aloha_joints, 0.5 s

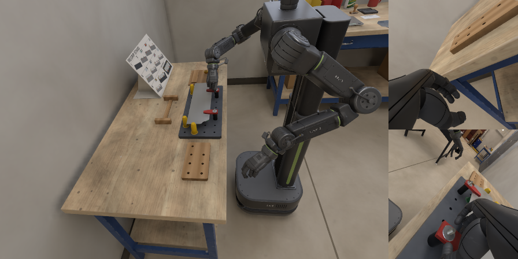R joints 34 52 -60 122 75 -60 -35, 354 -99 919, 0 0 -100, 0 100 0, 21, tips 14 16 91, 14 63 92, 6 36 61, -8 34 54, -18 34 47. L joints -61 8 31 130 14 -31 23, 193 423 848, 14 9 -99, -85 -50 -17, 22, tips 13 -22 104, 20 -57 105, 5 -57 105, -8 -34 55, -18 -33 50. Torso joints 808. Base. Camera 278 945 1593, 16 -72 -68, -99 -12 -11
[-1.059, 0.143, 0.543, 2.264, 0.245, -0.546, 0.407, 0.27, 0.013, -0.022, 0.104, 0.020, -0.057, 0.105, 0.005, -0.057, 0.105, -0.008, -0.034, 0.055, -0.018, -0.033, 0.050, 0.597, 0.908, -1.040, 2.125, 1.304, -1.052, -0.615, 0.26, 0.014, 0.016, 0.091, 0.014, 0.063, 0.092, 0.006, 0.036, 0.061, -0.008, 0.034, 0.054, -0.018, 0.034, 0.047, 0.808, 0.000, 0.000, 0.000]

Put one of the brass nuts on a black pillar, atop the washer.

[-1.059, 0.143, 0.543, 2.264, 0.245, -0.546, 0.407, 0.27, 0.013, -0.022, 0.105, 0.020, -0.056, 0.105, 0.005, -0.057, 0.106, -0.009, -0.034, 0.055, -0.018, -0.033, 0.049, 0.642, 0.924, -1.009, 2.180, 1.344, -1.103, -0.565, 0.27, 0.013, 0.016, 0.091, 0.014, 0.063, 0.091, 0.006, 0.036, 0.062, -0.008, 0.034, 0.055, -0.018, 0.033, 0.051, 0.808, 0.000, 0.000, 0.000]
